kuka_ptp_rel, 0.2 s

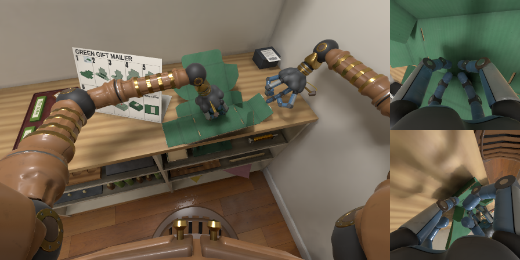R joints 60 75 -90 78 108 -88 -92, 693 -359 68, -17 51 -84, -27 80 54, 13, tips 0 2 177, 34 0 132, 0 34 132, -34 0 132. L joints 28 67 -92 102 67 -69 47, 651 -101 28, 12 -39 -91, -87 40 -29, 27, tips 0 23 178, 24 0 179, 0 -24 179, -24 0 179. Torso joints 325. Base. Head 1 57. Camera 104 -1 706, 54 1 -84, 2 -100 0

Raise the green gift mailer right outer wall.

R: PTP_REL {A1 0.13, A2 0.01, A3 0.21, A4 1.47, A5 -0.10, A6 0.18, A7 1.35}
R: SET_thumb({thumb_x 0.0, thumb_y -1.0, thumb_z 1.2})
L: GRIP(37.0)
L: SET_ring({ring_x 1.0, ring_y 0.0, ring_z -0.9})
